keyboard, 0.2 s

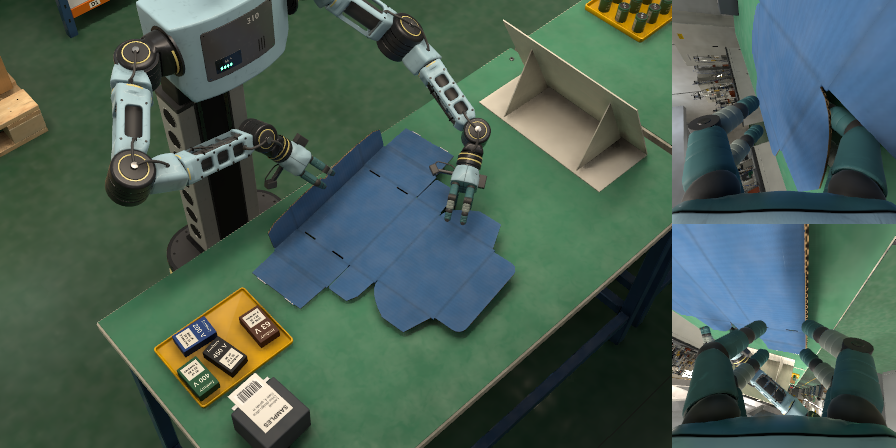R -59 1567 1343, 59 79 16, -59 28 76, 35, tips 19 -26 131, 19 26 131, -19 26 131, -19 -26 131. L 265 1647 1261, -25 43 -87, 11 90 42, 50, tips 19 33 131, 19 -33 131, -19 -32 131, -19 33 131. Base. Camera 2500, -1 80 61, 100 1 0

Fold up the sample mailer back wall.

R> d1 f1 s2 x4 thumb 0 3 0 index 0 -3 0 middle 0 -4 0 ring 0 4 0 L> x1
